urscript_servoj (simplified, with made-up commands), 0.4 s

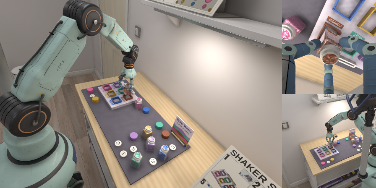R joints -23 36 89 -3 50 -65, 508 215 120, 0 -1 -100, 1 100 -1, 42, tips 0 -25 146, 27 14 146, -27 14 146. Torso joints 315. Base. Camera 89 -485 685, 49 64 -60, 84 -54 10
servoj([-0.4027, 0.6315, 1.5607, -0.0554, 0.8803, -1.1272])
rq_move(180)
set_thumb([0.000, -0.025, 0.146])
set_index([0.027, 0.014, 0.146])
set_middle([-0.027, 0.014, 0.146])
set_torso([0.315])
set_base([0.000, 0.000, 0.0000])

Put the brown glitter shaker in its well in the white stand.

servoj([-0.4015, 0.6385, 1.5669, -0.0433, 0.8605, -1.1356])
rq_move(207)
set_thumb([0.000, -0.021, 0.145])
set_index([0.019, 0.011, 0.143])
set_middle([-0.020, 0.010, 0.144])
set_base([0.000, 0.000, 0.0001])
